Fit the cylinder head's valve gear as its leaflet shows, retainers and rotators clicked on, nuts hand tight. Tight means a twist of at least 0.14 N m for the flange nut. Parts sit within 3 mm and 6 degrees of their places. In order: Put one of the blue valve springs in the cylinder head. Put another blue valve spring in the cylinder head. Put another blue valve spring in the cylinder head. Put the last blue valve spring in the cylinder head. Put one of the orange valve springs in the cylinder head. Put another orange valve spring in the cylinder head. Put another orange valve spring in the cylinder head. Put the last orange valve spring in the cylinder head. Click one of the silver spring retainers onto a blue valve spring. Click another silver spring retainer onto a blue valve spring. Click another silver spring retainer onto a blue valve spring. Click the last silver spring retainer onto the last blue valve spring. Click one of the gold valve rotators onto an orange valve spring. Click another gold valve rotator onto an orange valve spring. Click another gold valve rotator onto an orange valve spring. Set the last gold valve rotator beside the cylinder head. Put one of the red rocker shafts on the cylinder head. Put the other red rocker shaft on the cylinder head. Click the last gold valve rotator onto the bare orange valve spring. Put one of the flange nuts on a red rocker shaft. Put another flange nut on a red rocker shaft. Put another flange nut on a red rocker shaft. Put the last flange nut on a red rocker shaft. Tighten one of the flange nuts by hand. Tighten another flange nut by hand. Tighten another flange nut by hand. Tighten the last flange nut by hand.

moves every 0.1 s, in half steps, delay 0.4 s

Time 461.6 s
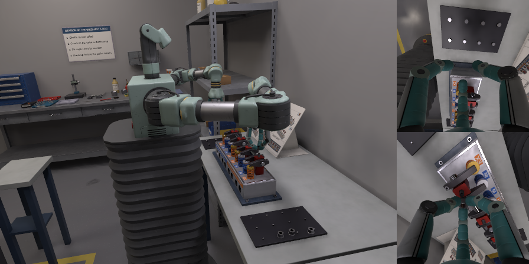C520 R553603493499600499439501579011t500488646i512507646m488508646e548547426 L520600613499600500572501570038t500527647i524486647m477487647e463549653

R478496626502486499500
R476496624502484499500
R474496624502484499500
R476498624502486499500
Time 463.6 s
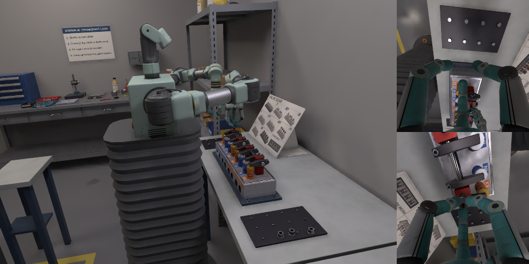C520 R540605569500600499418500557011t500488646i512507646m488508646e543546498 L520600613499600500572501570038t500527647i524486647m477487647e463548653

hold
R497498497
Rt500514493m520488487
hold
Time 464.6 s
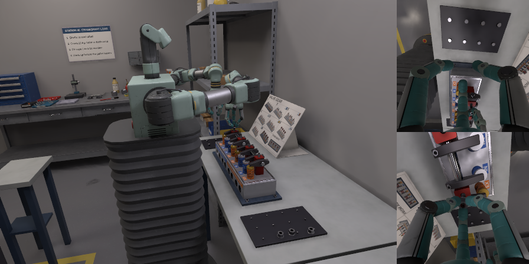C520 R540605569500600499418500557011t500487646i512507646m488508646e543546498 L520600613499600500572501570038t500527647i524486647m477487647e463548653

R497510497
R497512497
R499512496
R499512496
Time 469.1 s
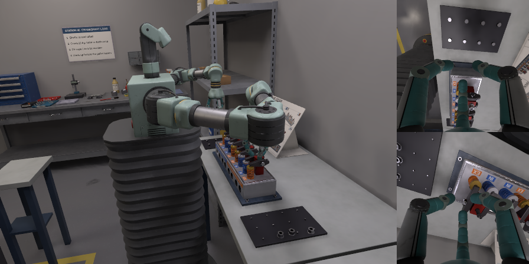C520 R550607467499600500496500600032t500476646i521512646m479512647e530553396 L520599613499600500572501570038t500527647i524486647m477487647e463548653

R509566386498488501500
R506568386500488500500
R505572388500488500500
R508572394499488498500
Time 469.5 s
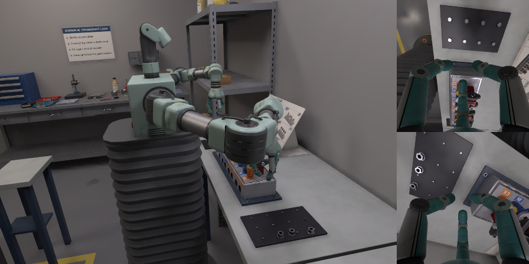C520 R552617445500600500488500599031t500476646i520512647m480511647e515556383 L520599613499600500572501570038t500527647i524486647m477487647e463548653

R508560413499490498500
R504544436499492498500
R502524465
R498510486
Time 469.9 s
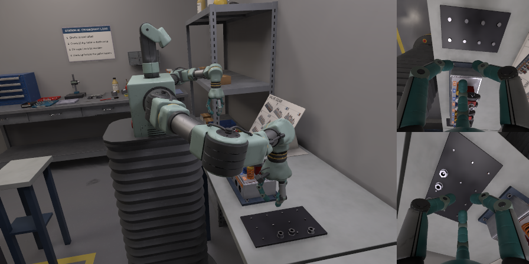C520 R554630424499600500481500598030t500477646i520512647m480511647e503558376 L520599613499600500572501570038t500527647i524486647m477487647e463548653

hold
hold
hold
hold
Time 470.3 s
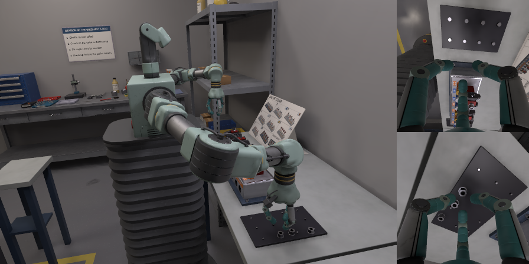C520 R555638414499600499476500597030t500477646i520512647m480511647e500558374 L520599612499600500572501570038t500527647i524486647m477487647e463548653

R498496501
R500496503
hold
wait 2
R496516501500506500500i500499500m501500500
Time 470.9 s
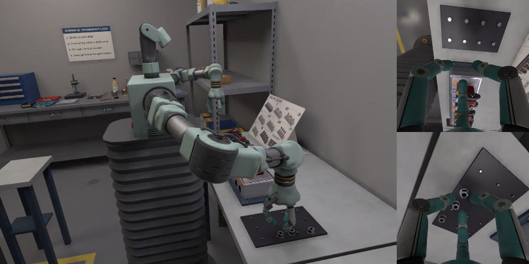C520 R555638414500600499476501597030t500477646i520512647m480511647e500558374 L520599613499600500572501570038t500527647i524486647m477487647e463548653

R494534502500512500500t500503499i495497498m505497498
R494550502500512500500t500499500i500499500m501500500
R497550503500508500500t500503499i496498498m504498498
R498536501t500502501i499499501m501499501
R497518500t500510501i492496501m507496501
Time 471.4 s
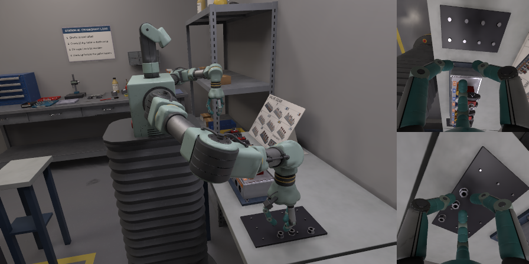C520 R555640414500600499478501598030t500477646i520511646m481511647e501559375 L520599613499600500572501570038t500527647i524486647m477487647e463548653

R497504500t500503500i499500500m501499500
Rt500508497i489494495m511494495
Rt500501500i499499500m501500500
Rt500507498i492495497m508496497
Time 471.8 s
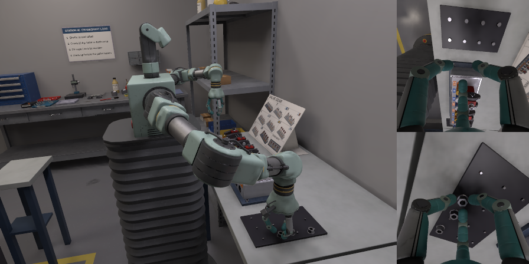C520 R555648414499600499483501599023t500480646i516509646m484509646e502562376 L520599613499600500572501570038t500527647i524486647m477487647e463548653

Rt500513494i485492492m515492492
Rt500516491i480489487m520488487
Rt500515492
R499494498
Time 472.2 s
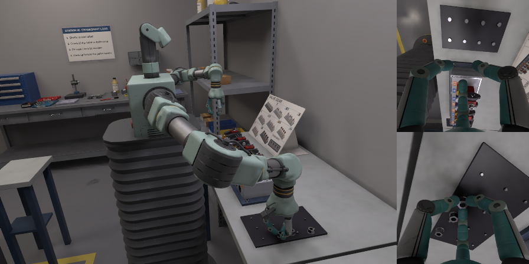C520 R555648414499600499483501599015t500484646i513508646m487508646e502562376 L520599613499600500572501570038t500527647i524486647m477487647e463548653

R498490501
R498484501
R498470501500496500500
R498450501500494500500
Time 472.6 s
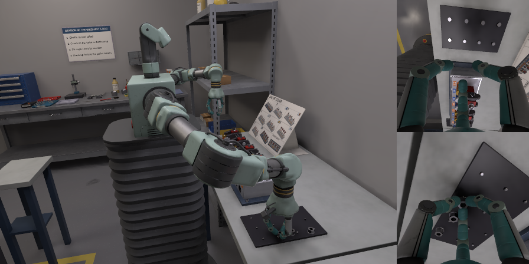C520 R555648414499600499483501599011t500486646i512507646m488507646e502562376 L520599613499600500572501570038t500527647i524486647m477487647e463548653

R499424517500488500500
R499406540500484500500
R501408570500480500500
R502420592500480500500e553484526
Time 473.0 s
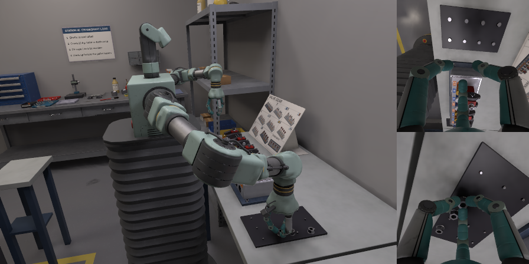C520 R555645414499600499482501598011t500486646i511507646m488507646e502561375 L520599613499600500572501570038t500527647i524486647m477487647e463548653

R502428608500480500500
R502430611500480500500
R500432612500480500500
R500434612500480500500
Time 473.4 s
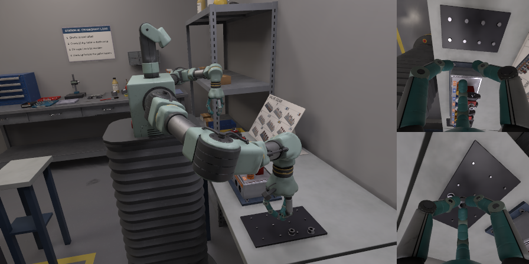C520 R555630422500600499472501596011t500486646i511507646m488507646e505557377 L520599612499600500572500570038t500527647i524486647m477487647e463548653

R500434612500480500500
R500434612501480502500
R500438612501480502500
R497446615501480502500
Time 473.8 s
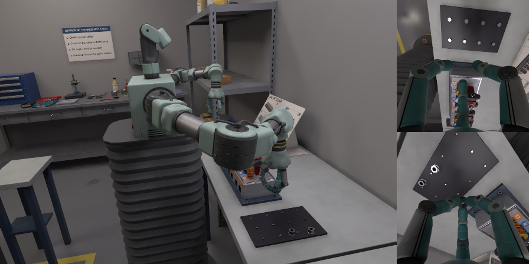C520 R556618442500600499460501592011t500486646i511507646m488507646e518555385 L521599613499600500572501570038t500527647i524486647m477487647e463549653

R495460619500480500500
R489474621500480500500
R485486625500480500500e566486609
R479494627500480500500e561494619
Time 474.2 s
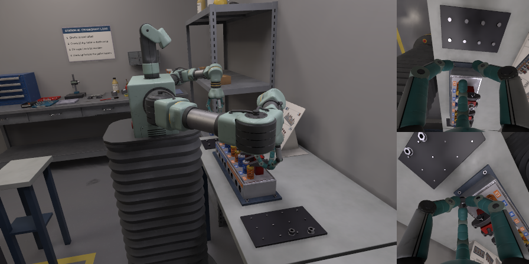C520 R556607463500600499449501586011t500486646i511507646m488507646e533551399 L520599613499600500572501570038t500527647i524486647m477487647e463549653

R476498627502480499500e552498618
R475498626502480499500
R475496623503482500500
R474498621501482502500
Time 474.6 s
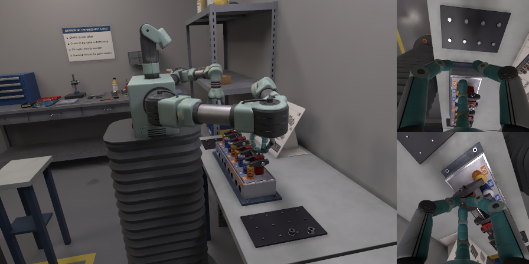C520 R554603485500600498439501579011t500486646i511507645m488507646e545548419 L520600613499600500572501570038t500527647i524486647m477487647e463549653

R475500623500480500500
R476502624502480499500
R478500623502480499500
R480500616502482499500
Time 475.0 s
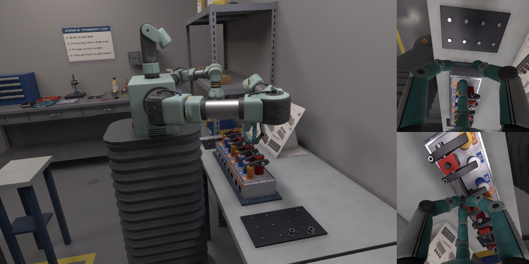C520 R550603508500600499430501571011t500486646i511507645m488507646e552548441 L520599613499600500572501570038t500527647i524486647m477487647e463548653

R484506589502486499500
R489512559502490499500
R495512525
R498504507
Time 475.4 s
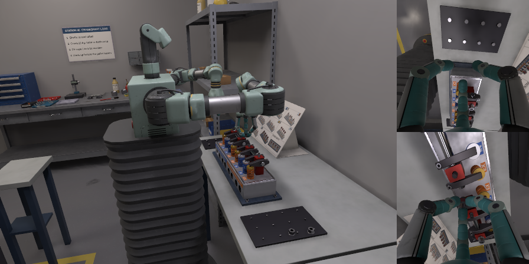C520 R546603531500600498421501562011t500486646i511507645m488507646e553547464 L520600613499600500572501570038t500527647i524486647m477487647e463548653

hold
hold
hold
hold
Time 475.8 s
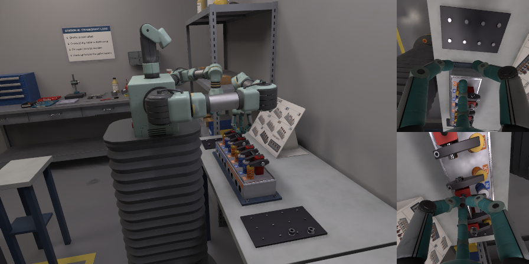C520 R545605541500600498418501557011t500486646i511507645m488507646e552548471 L520600613499600500572501570038t500527647i524486647m477487647e463548653

hold
hold
R498498494
hold
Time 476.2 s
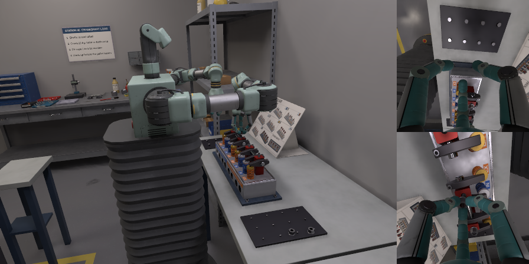C520 R545605541501600499418501557011t500486646i511507645m488507646e552548471 L520599613499600500572501570038t500527647i524486647m477487647e463548653

hold
hold
hold
R496498498
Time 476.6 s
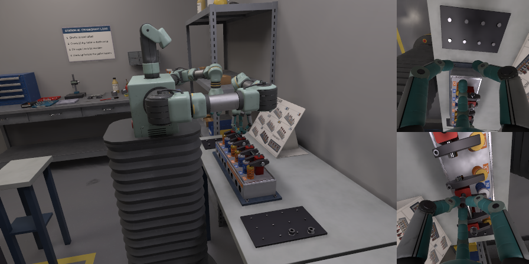C520 R545605541501600499418501557011t500486646i511507645m488507646e552548471 L520600613499600500572501570038t500527647i524486647m477487647e463548653

R496500498
R496502498
R497502497
R496504495
R496506495
R496510495
R497510497t500513493i482489488m520489487
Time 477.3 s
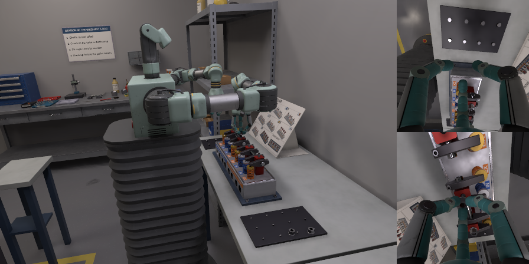C520 R544606541500600499418501557011t500486646i511507645m488507646e552549471 L520600613499600500572501570038t500527647i524486647m477487647e463548653

R497512497
R497512497
R497512497
R497510497
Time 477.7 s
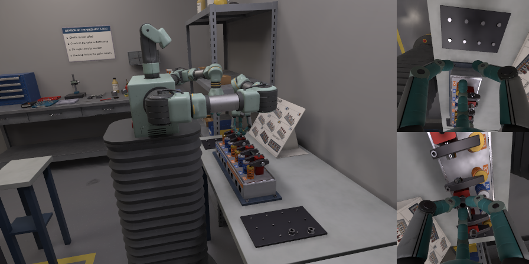C520 R544607541500600499418501557011t500486646i511507645m488507646e552550471 L520599613499600500572501570038t500527647i524486647m477487647e463548653

R497508497
R497498497500500500500
hold
hold
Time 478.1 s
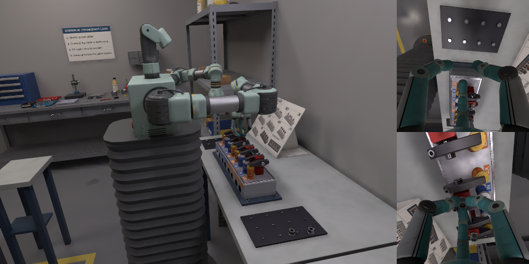C520 R544609541501600499418501557011t500486646i512507645m489507646e552551471 L520599613499600500572501570038t500527647i524486647m477487647e463548653

hold
hold
hold
R499498496500546500500
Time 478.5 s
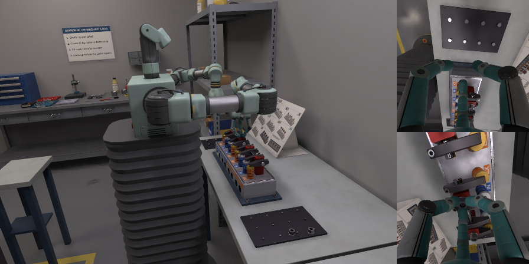C520 R544609541501600499418501557011t500486646i512507645m489507645e552551471 L520600613499600500572501570038t500527647i524486647m477487647e463548653

R499498496501592502500t500514493i482491489
R500498497501628502500
R499498498500634500500
R499498498500636500500
R497498497500628500500t500510495i485493492m514491491
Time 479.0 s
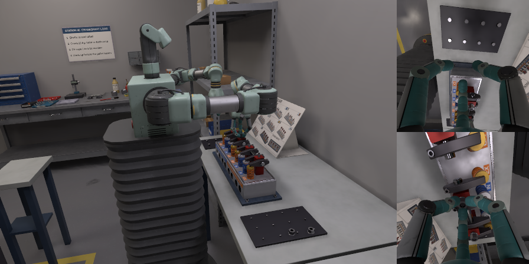C520 R544609541501600499427501568011t500486646i512506645m489507646e552553471 L520600613499600500572501570038t500527647i524486647m477487647e463548653

R499498496500588500500t500504499i495498498m505497498
R499494496500544500500t500499500i501500500m499500500
R498474494t500498500i502501500m498501500
R498456486502500499500t500497499i502502499m497501499
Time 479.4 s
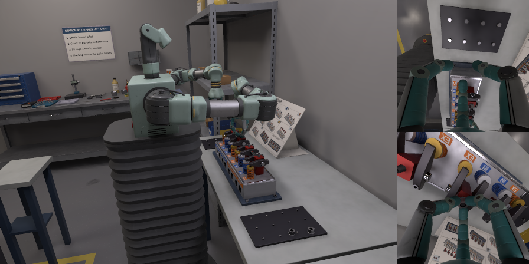C520 R544609541499600499501501600011t500486646i512507645m489507645e551560472 L520599613499600500572501570038t500527647i524486647m477487647e463548653

R506452448502490499500t500496499i502502499m497502499
R514468408500484500500t500493500i506504500m493503500
R518484378500480500500t500494501i506503501m494503501
R518494370500478500500t500496501m495502501
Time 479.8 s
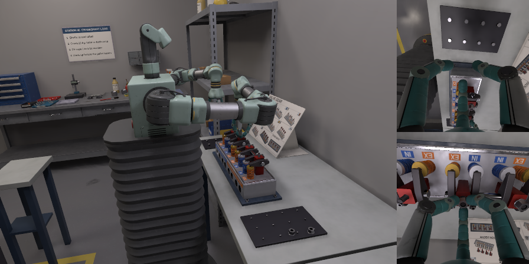C520 R545607541499600499530501596016t500484646i514508646m487509646e552559471 L520600613499600500572501570038t500527647i524486647m477487647e463548653

R517498368500478500500t500498501i502501501
R519500367498478501500
R519500367498478501500t500499500
R519500367498476501500
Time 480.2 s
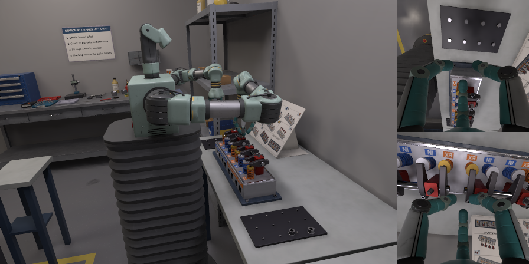C520 R547602525500600500520500598029t500477646i520511646m481511646e553556453 L520599613499600500572501570038t500527647i524486647m477487647e463548653

R516500367500476500500
R516500367500478500500
R516506367500478500500
R518516370497478500500i499500499
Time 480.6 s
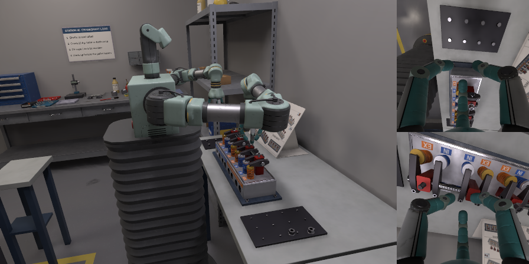C520 R551603502499600500507500600032t500476647i521512647m479512646e549554429 L520599613499600500572501570038t500527647i524486647m477487647e463548653

R518530372497478500500i500501500
R518542375500478500500i499500500
R518554378500478500500t500504499i495497499m504497499
R518560378500478500500t500499500i500499500m499500500
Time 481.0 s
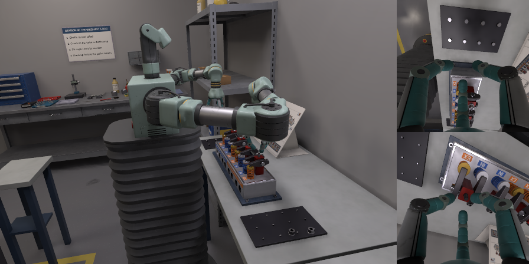C520 R555603478499600500492500600032t500476646i521512647m479512646e538553407 L520599613499600500572501570038t500527647i524486647m477487647e463548653

R519564382499478498500t500503499i497498499m504498499
R518564385499478498500t500499501i502501501m499501501
R517568386499478498500
R515570388499478498500
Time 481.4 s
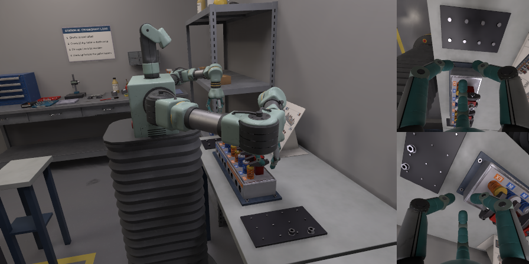C520 R558612456499600500478500598028t500477646i518511646m481511646e525555391 L520599613499600500572501570038t500527647i524486647m477487647e463548653

R514574392500478500500i501501500
R511574402500478500500
R508564420499482498500
R506546442499488498500
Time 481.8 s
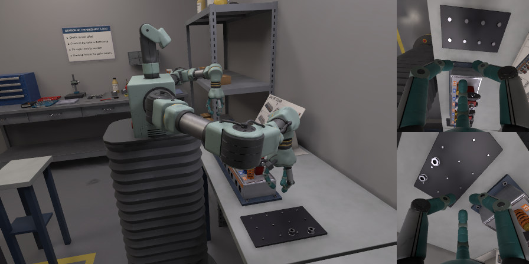C520 R562624435499600500465500594030t500477647i519511647m481511646e514558382 L520599613499600500572501570038t500527647i524486647m477487647e463548653

R503524469499494498500
R500508487
hold
hold
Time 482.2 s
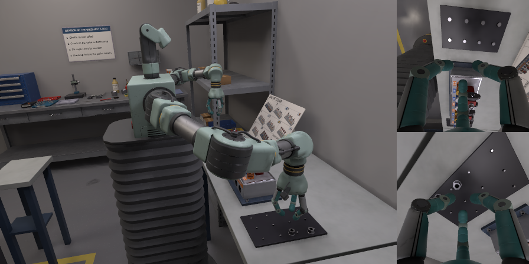C520 R564637418499600499453500589031t500476647i520512647m480512647e508560379 L520599612499600500572501570038t500527647i524486647m477487647e463548653

hold
hold
hold
R500496503
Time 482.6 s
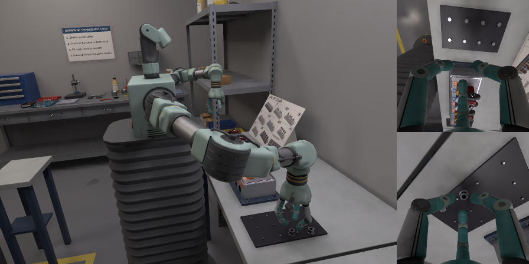C520 R565639415500600499452501588031t500476647i520512647m480512647e508561378 L520599613499600500572501570038t500527647i524486647m477487647e463548653

hold
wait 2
R497514503500502500500t500502499i499499499m501499499
R497530505500504500500t500502500i499499500m501500500
R495546507500504500500t500501500
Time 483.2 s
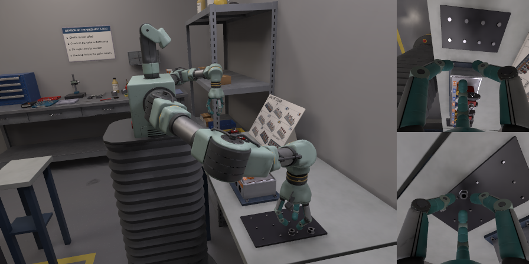C520 R565639416500600499452501588031t500476647i520512647m480512647e508561379 L520599613499600500572501570038t500527647i524486647m477487647e463548653

R498548507t500503500i497499500m503498500
R498534504t500511500i491495500m509494500
R500516500t500504498i495497498m504497498
Rt500502500i498499500m502499500
R497498500t500502499i498499499m502499499
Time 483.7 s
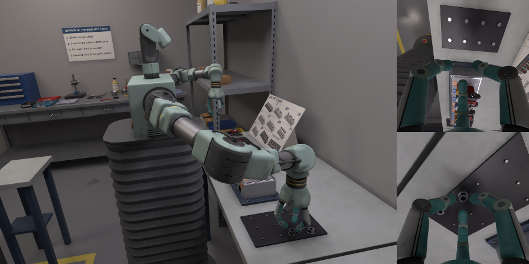C520 R565645417499600499454501589028t500478647i519511646m481511647e509564380 L520599613499600500572501570038t500527647i524486647m477487647e463548653

Rt500509497i491495496m510494496
Rt500514494i483490491m517490491
Rt500516492i481489488m519489488
hold
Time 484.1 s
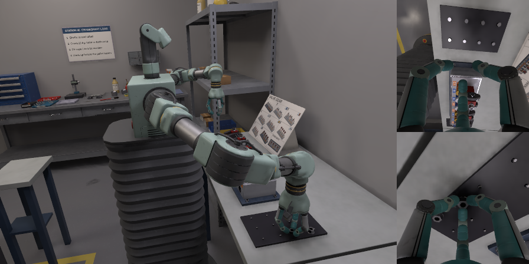C520 R565648417500600499454501589017t500484646i514508646m486508646e510565380 L520599613499600500572501570038t500527647i524486647m477487647e463548653

R497494500
R497492500
R498488501
R498484501
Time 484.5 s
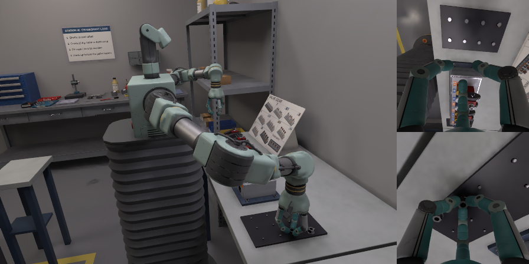C520 R565649417500600499454501589011t500487646i512507645m488507646e510565380 L520599613499600500572501570038t500527647i524486647m477487647e463548653

R500470500500498500500
R498452501500494500500
R499426517500488500500
R495406538500482500500
